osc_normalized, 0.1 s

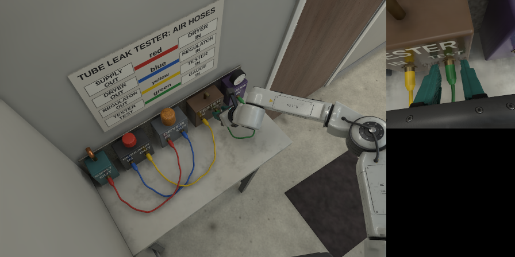R 1026 -76 59, 65 0 -76, 0 -100 0, 33. Camera 626 328 1041, 37 -25 -90, -58 -82 -1

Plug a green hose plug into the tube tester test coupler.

[-0.026, 0.003, 0.033, 0.000, 0.000, 0.000, 0.18]
